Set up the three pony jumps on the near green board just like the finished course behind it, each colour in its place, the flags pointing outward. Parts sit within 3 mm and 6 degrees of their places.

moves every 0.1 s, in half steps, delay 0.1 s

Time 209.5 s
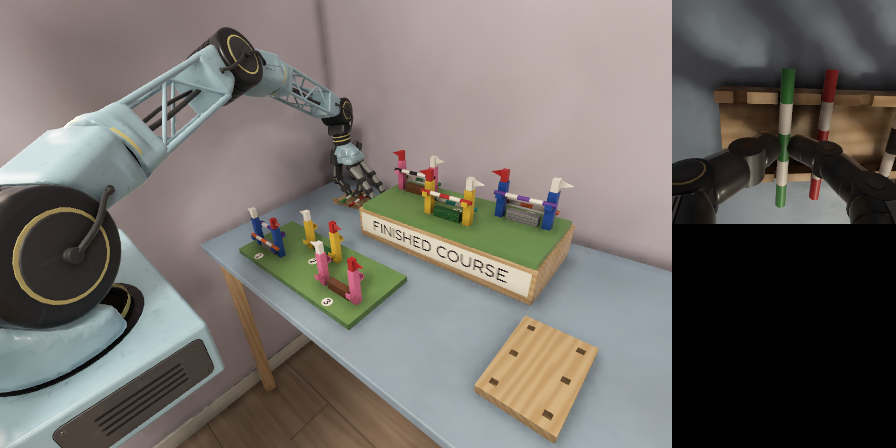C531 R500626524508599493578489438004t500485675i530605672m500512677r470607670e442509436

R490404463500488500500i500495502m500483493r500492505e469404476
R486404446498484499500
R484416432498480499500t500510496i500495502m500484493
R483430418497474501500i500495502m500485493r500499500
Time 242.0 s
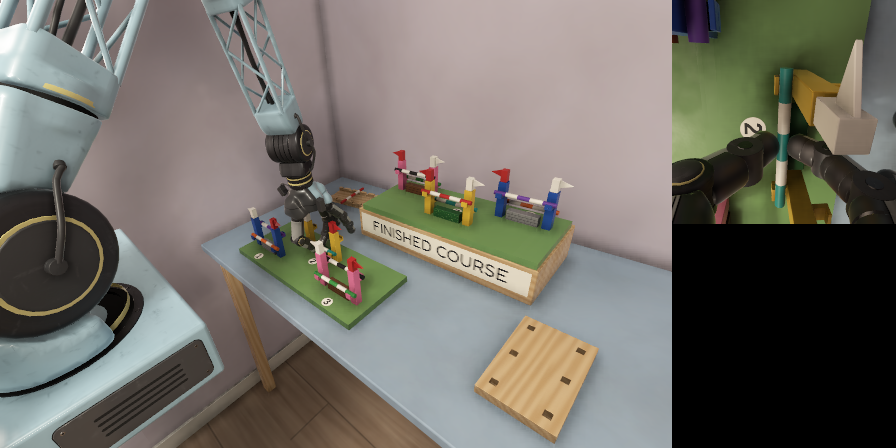C531 R474623437507599508573489568007t500483676i530597676m500513678r470595676e449447393

R500492500t500499500
R500482500t500496500m500503500
R502470501t500498500m500502500
R509448510500494500500i500502499r500502499
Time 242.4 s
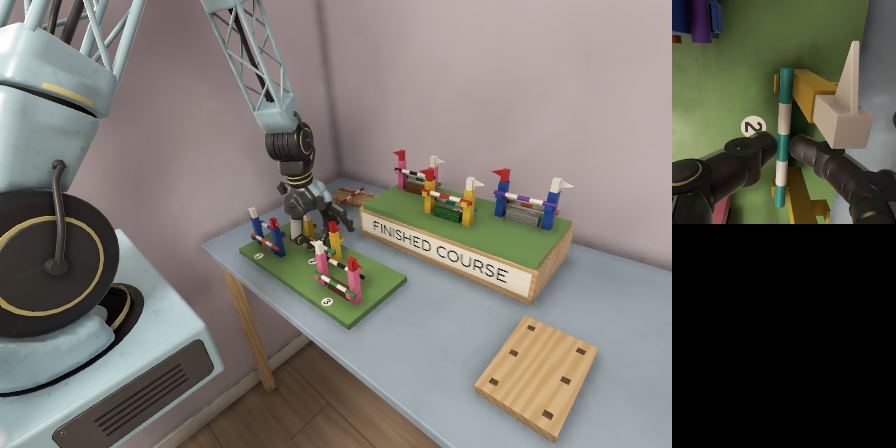C531 R474620437507599508573489568011t500481675i530597676m500515677r470595676e448444390

R518430523499486502500i500515492m500501500r500515492
R536432548499470502500i500517490r500517491
R555452570497456501500i500516490m500502501r500516490
R569480587497444501500r500516489
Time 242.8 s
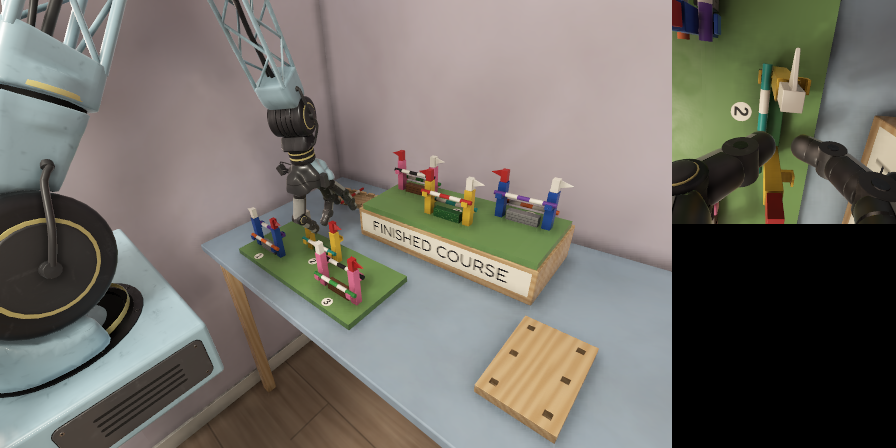C531 R480607445506599509561490579013t500481675i530611668m500516677r470609669e453441382

R574500596497436503500t500499501i500514488r500513490
R571512603497432501500i500513489r500510492
R564518609498432499500
R548518615500432500500i500509492r500504496
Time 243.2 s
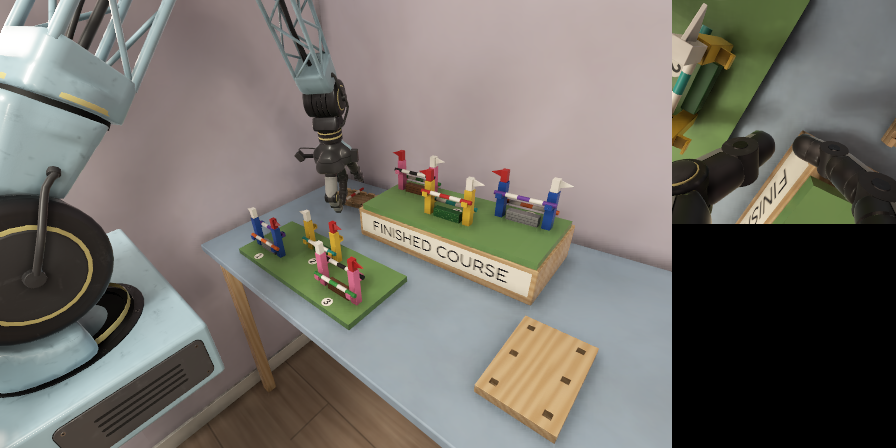C531 R495607466501600507517493598015t500480676i530619662m500518678r470621660e471454389

R536518618500432500500i500505496
R525518622498432499500i500504496
R513518626499432497500i500501499
R503520623501434498500
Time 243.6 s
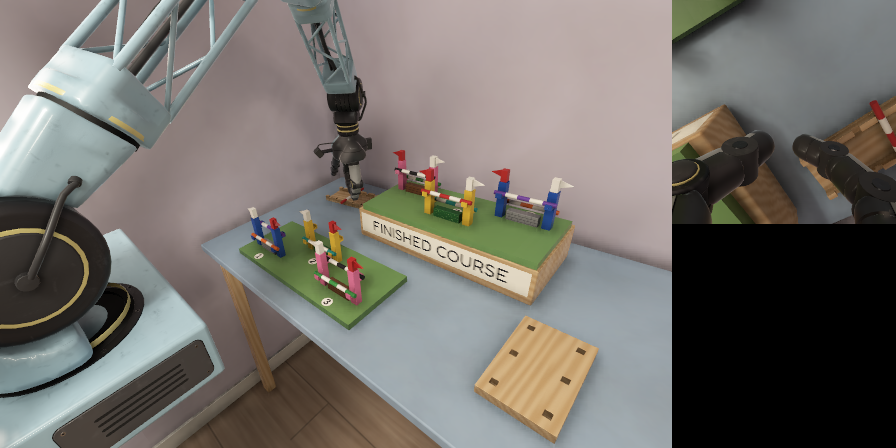C531 R502610492497600504466496594015t500479676i530624657m500518678r470621660e482475401

R498522619501436498500
R494526613501446498500
R490532603502460496500
R493538576503476497500
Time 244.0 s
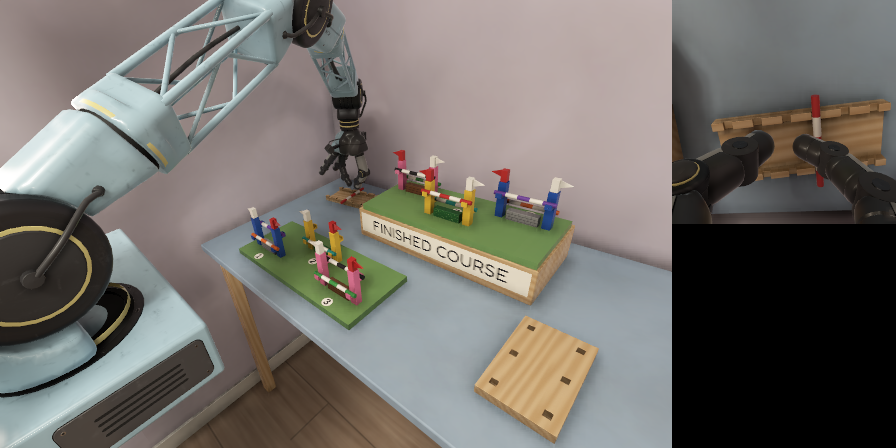C531 R501615517496600501429496571015t500480676i530624657m500518678r470621660e481499415

R496540549503488499500
R499534523
R499522508
R499508502
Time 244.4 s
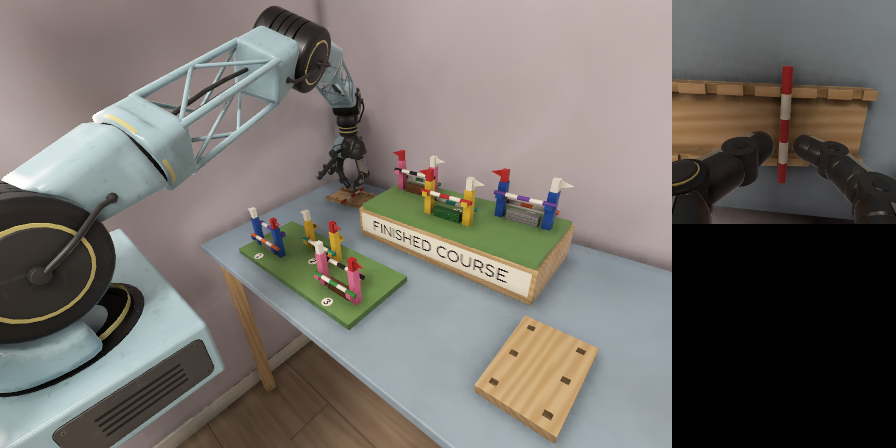C531 R501623526496600501423496564015t500480676i530624657m500518678r470621660e479510421

hold
hold
hold
R498508499501500498500t500499500m500501500
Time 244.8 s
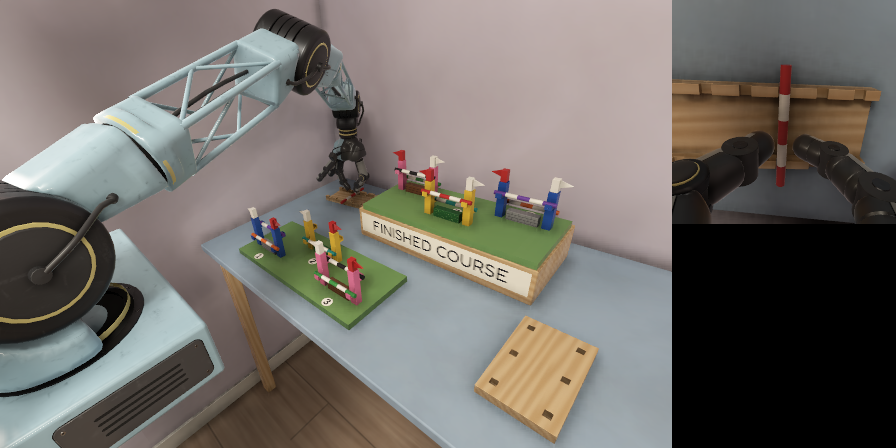C531 R501624526497600502424496564015t500480676i530624657m500518678r470621660e479510421

R497516501t500497500m500504500
R497522501
R500522500
R500520500
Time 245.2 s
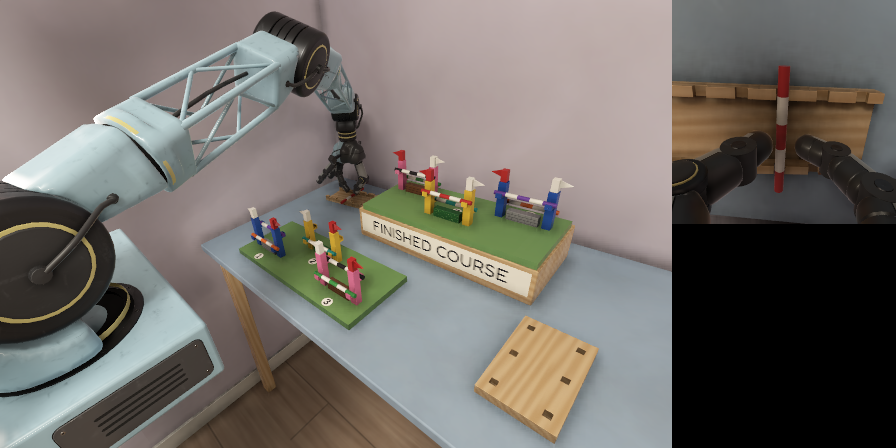C531 R500627526497600502424497564020t500477676i530624657m500521678r470621660e479512421

R500518500t500503500m500498500r500503497
R501512498t500506500m500495500
R503506497
Rt500506500m500495500
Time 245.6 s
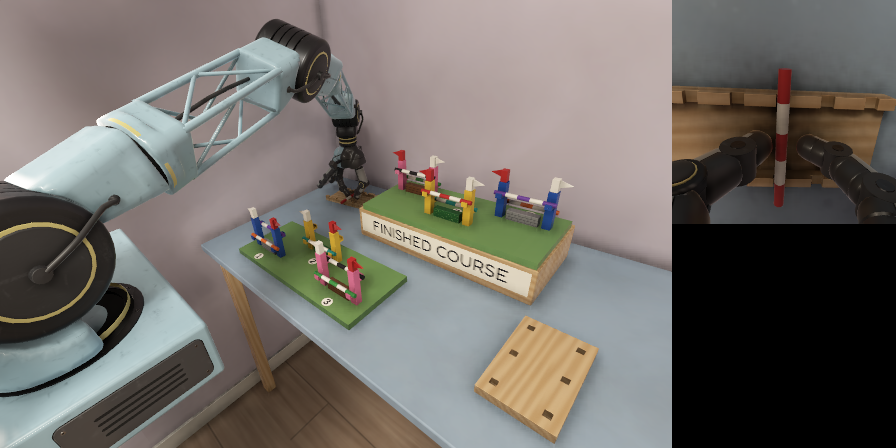C531 R500631526497600502424497564016t500480676i530624657m500519678r470621661e479514422

Rt500505500m500494500
Rt500506498i500499501m500492497r500503497
Rt500512495i500495504m500482492r500499500
Rt500509496i500493506m500487494r500495504
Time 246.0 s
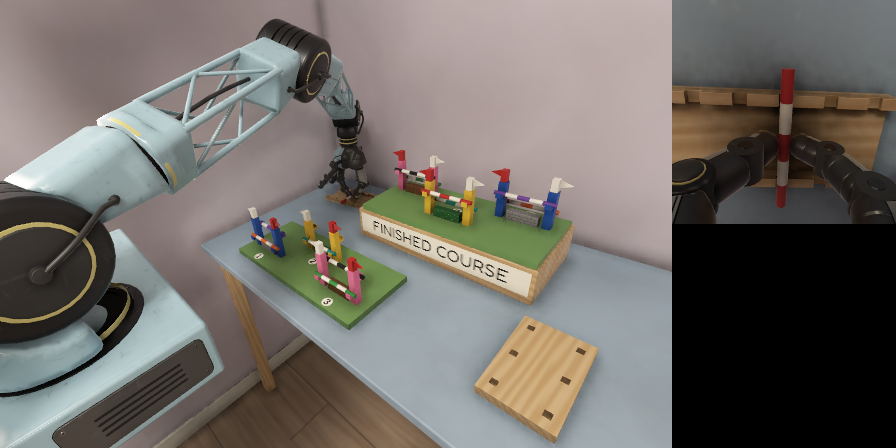C531 R501631526498600502424497564006t500484676i530624657m500514678r470620661e479514422

R500500500t500509496i500493506r500493505
R500498500t500510496i500492506m500486495r500495504
R500486500t500511496i500492506m500485494r500497502
R499468493500498500500i500492506r500499500
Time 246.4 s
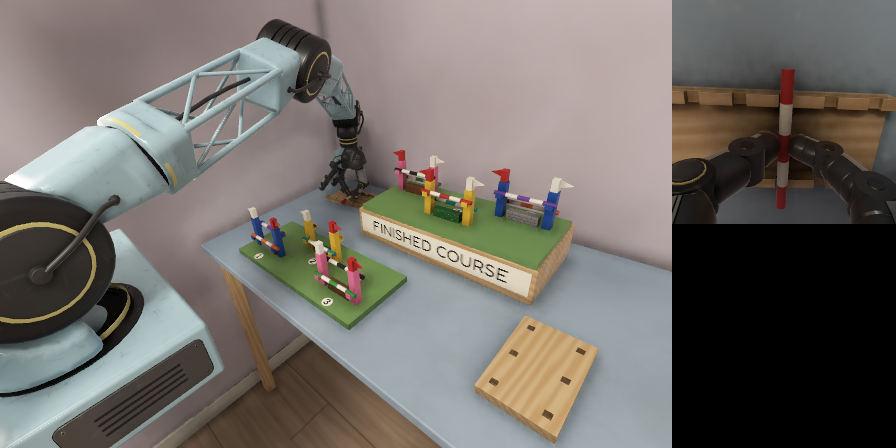C531 R501631526498600502424497564005t500485676i530615665m500513677r470609670e479513422

R496448465500492500500t500510496i500492505r500499501
R492436438500484500500i500492505m500486494r500497502e528406447
R490428413499468502500t500509497i500495503m500487495r500494503
R488426399499454502500t500508497i500494503m500488495r500497502
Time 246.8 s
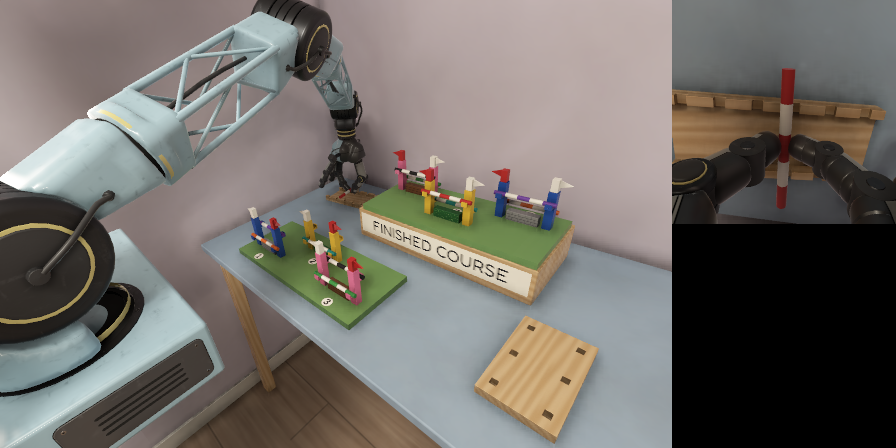C531 R499619517498600502418497557005t500486676i530606671m500513678r470608670e484495411

R487424390497444501500r500498501
R485422384497438501500m500489496r500496502
R487426385497434503500t500507497i500496502r500498501
R485428384495434502500i500495502m500490496r500498501
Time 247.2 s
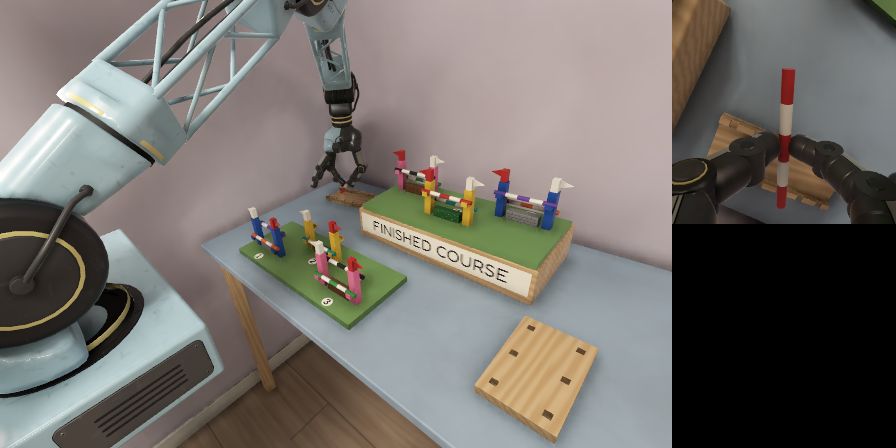C531 R496603493498600501402497518005t500485676i530601674m500513678r470602673e489472391

R480438382496434500500r500498501
R472450379496434500500i500496501
R467480376496436500500i500498501m500491496
R462512378495436502500t500506497r500498501
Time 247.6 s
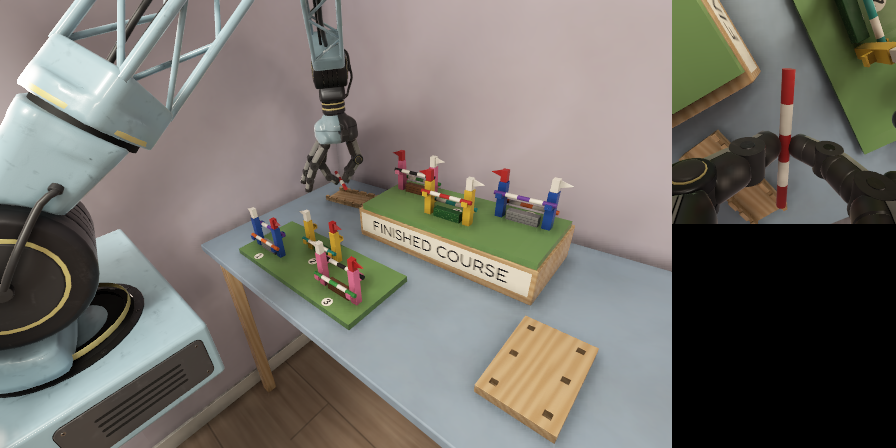C531 R492591468499600499405499469005t500485676i530595676m500513678r470600674e489456371

R460548393495444502500
R460572413497454501500t500507497m500489496r500498501e522506479
R465578441497470501500t500509497m500486495
R472568464497484501500t500510496m500485494
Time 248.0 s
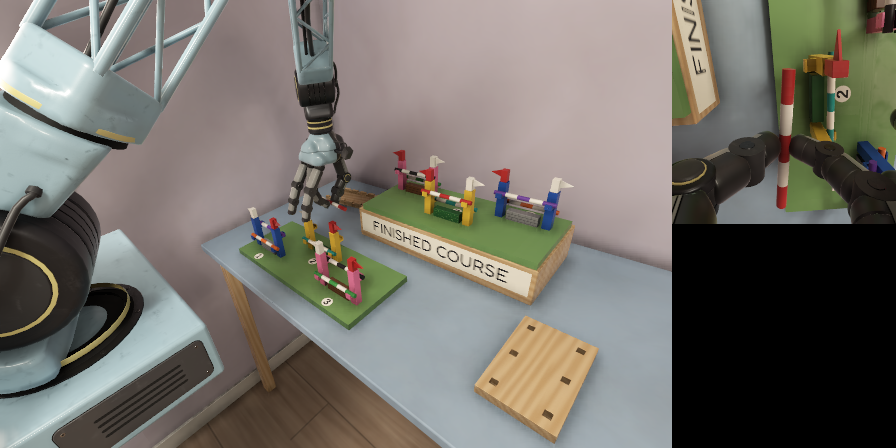C531 R483603446500600497424498435005t500485676i530595676m500514678r470599675e493455365

R484546482r500499500
R492528492m500486494
R498514495t500509497m500487495r500499500
Rt500508497m500488495r500498501
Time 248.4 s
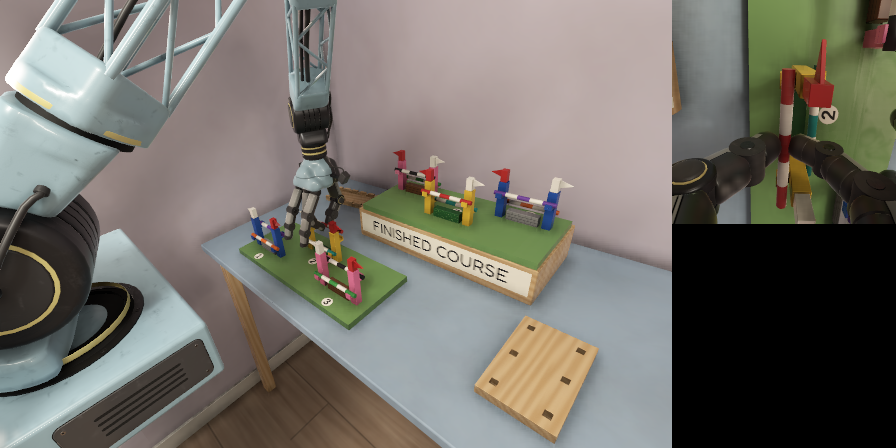C531 R480612443500600496427497432005t500486676i530595676m500513678r470597675e494458368

Rr500497501
R500498500m500489496
Rt500507497
R500500500502500501500m500490496
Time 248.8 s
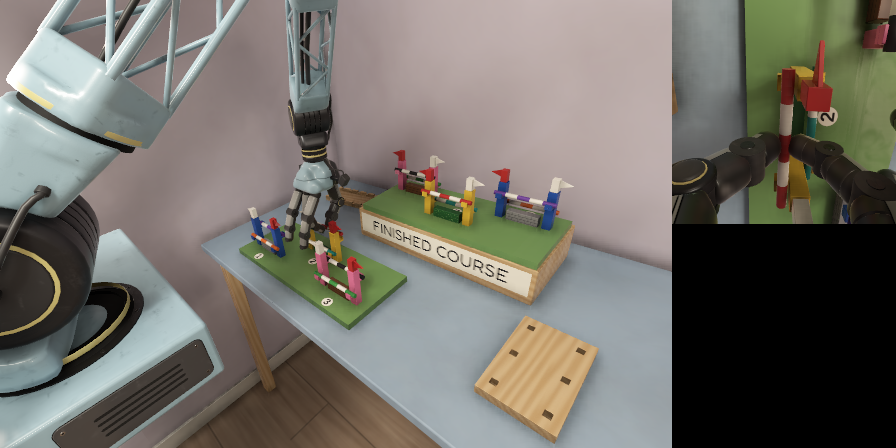C531 R480612443500600496427497432005t500485676i530595676m500513678r470594676e494458368

R501502498503500503500
R501504498t500506497
R500506500502500501500
R497508501
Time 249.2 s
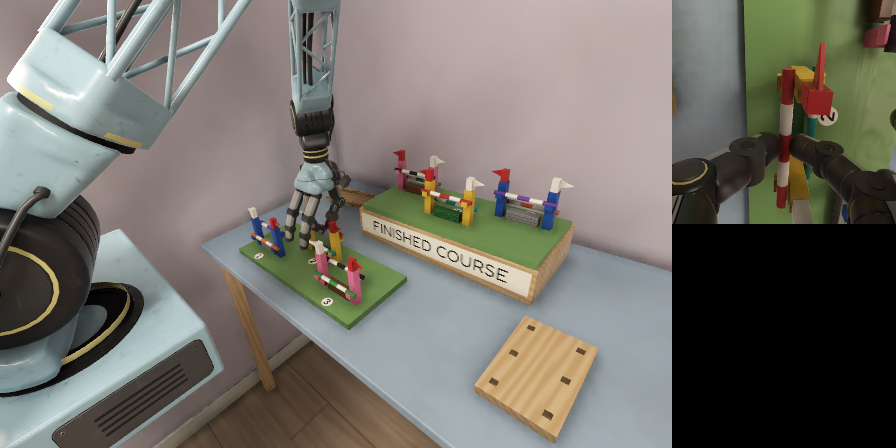C531 R480613442498600497427497432005t500485676i530595676m500514678r470594676e495458367

R498508499t500507497
R501508498t500509497m500488495
R500508500m500487495
hold
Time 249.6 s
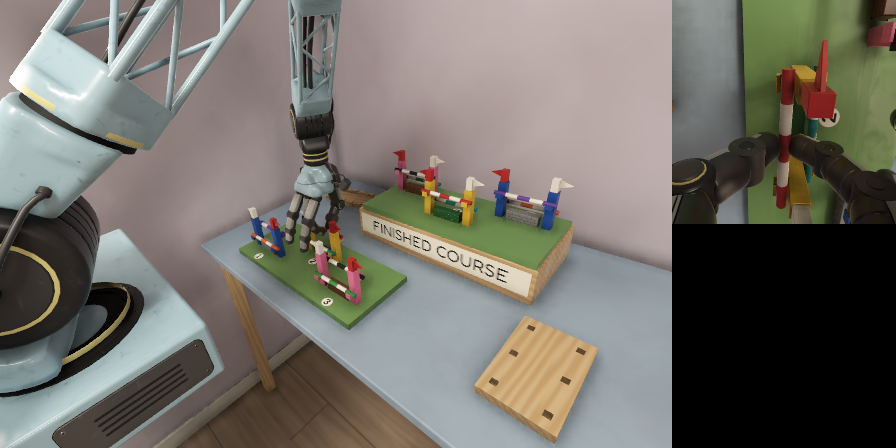C531 R480615442498600498427497432005t500485676i530595676m500513678r470594676e495459368

hold
R501500498t500508497m500488495
Rt500507497m500489495
Rt500506498m500491497
Rt500502499m500497499
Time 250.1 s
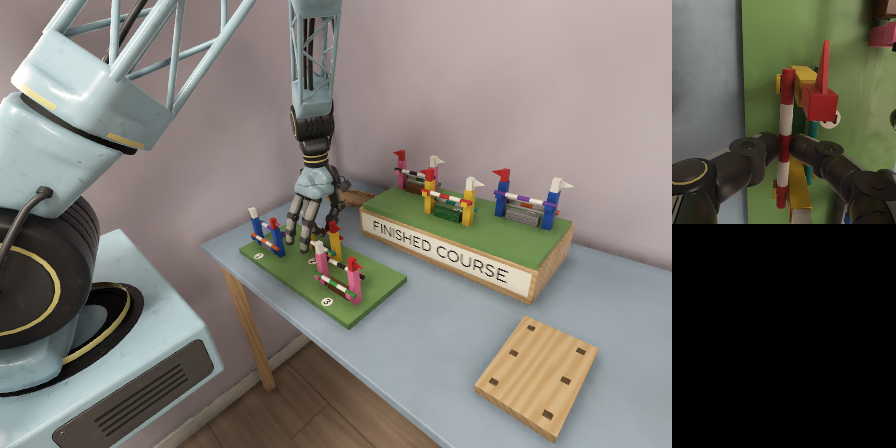C531 R480615442498600498427497432005t500485676i530595676m500514678r470594676e495459369

R500502500t500499500m500500501
Rm500501500
R500500500t500499500
R500496500t500499500m500501499
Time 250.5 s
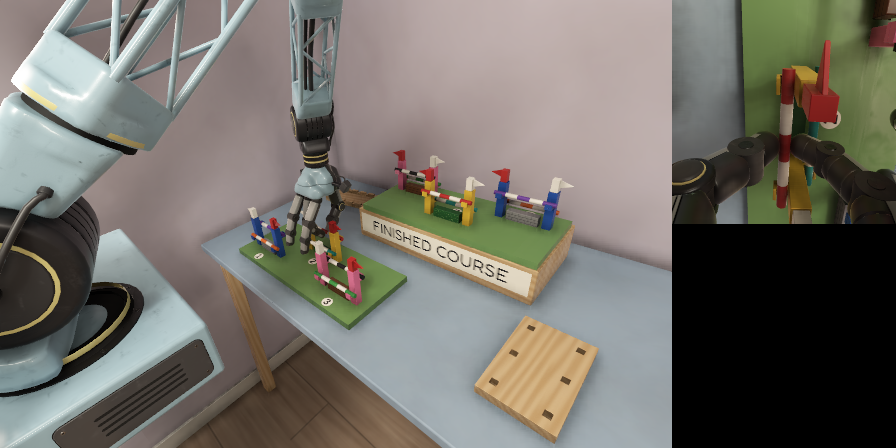C531 R480615442498600498427497432008t500484676i530595676m500515679r470594676e495459369

R500492500t500497500m500502499
R500482500t500494499i500509496m500505499r500509496
R501468498500502500500t500498500i500517491m500501500r500516491
R498444490498508499500t500496500i500517490m500503501r500517491
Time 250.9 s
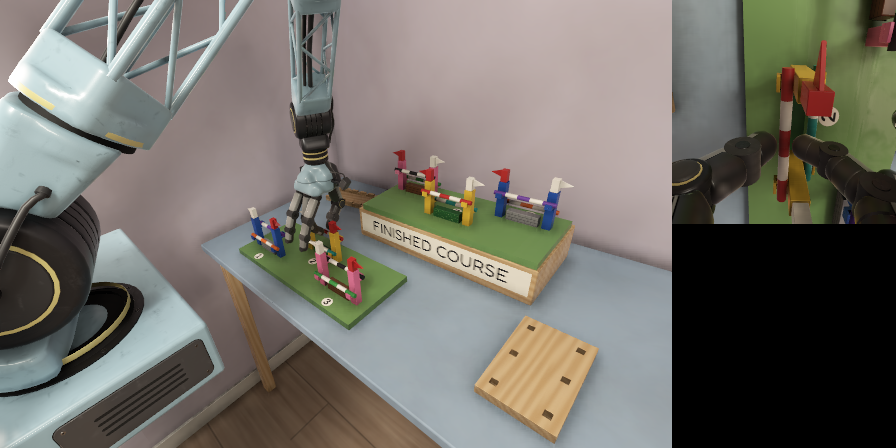C531 R480611442498600498426497433015t500480676i530602673m500518677r470601673e494457366

R494420480498514499500t500494500i500516490m500505500r500516490
R490406463497526497500t500491500i500514490m500509500r500514490
R487404444495536496500t500489500i500512491m500511500r500512491
R481410428495540498500t500488500m500512500r500509493
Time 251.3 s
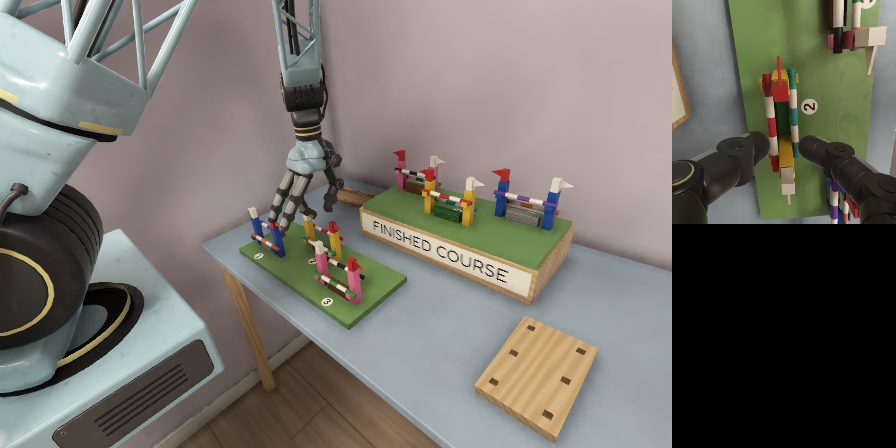C531 R478592435500600496415498447030t500473676i530620661m500526678r470619661e483442355

R479422419494542499500t500488500i500504496m500512500
R476432415492542499500t500487500m500512500
R478440416492538499500t500487500i500503497m500512500
R478446416491536500500t500487500i500505496m500512500r500501499
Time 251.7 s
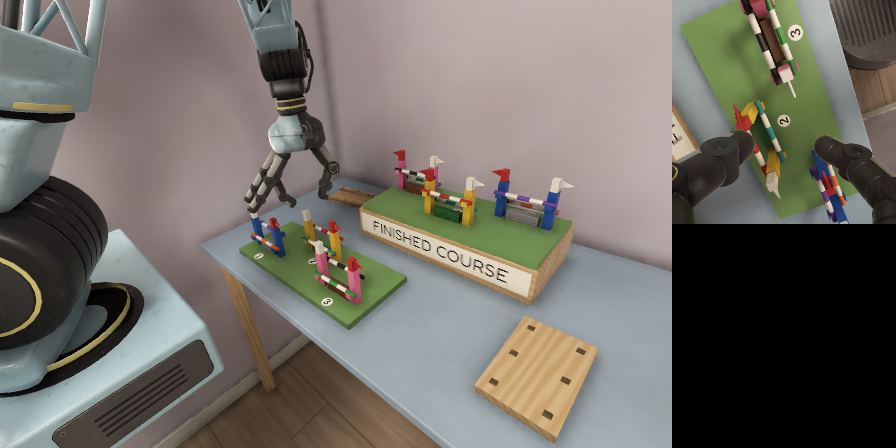C531 R473577417501600492403499475057t500459676i530621660m500539678r470623658e463427340

R481452418493534501500t500490500m500509500
R483456425493530501500i500503497
R483458429493528501500r500502498
R484464432496520500500
